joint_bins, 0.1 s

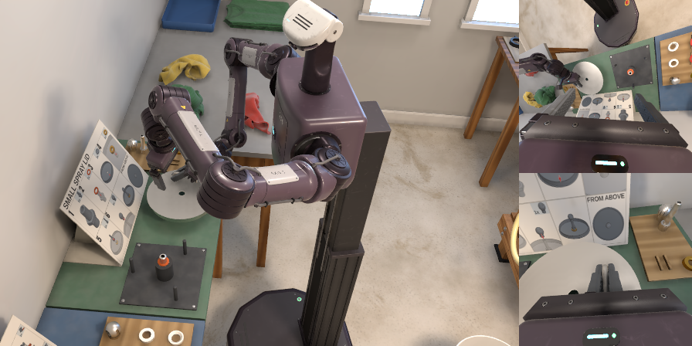R joints 47 64 -122 105 44 -48 -95, 417 -333 93, 74 -18 -64, -24 -97 0, 10. L joints 115 30 -95 105 -77 33 138, 422 19 467, -13 -27 -95, 53 80 -29, 110. Torso joints 933. Base. Camera 412 1090 1476, -15 -71 -69, -99 16 5

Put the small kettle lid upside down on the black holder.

128 128 128 128 128 128 128 0 134 122 120 127 128 125 130 255 128 128 128 128
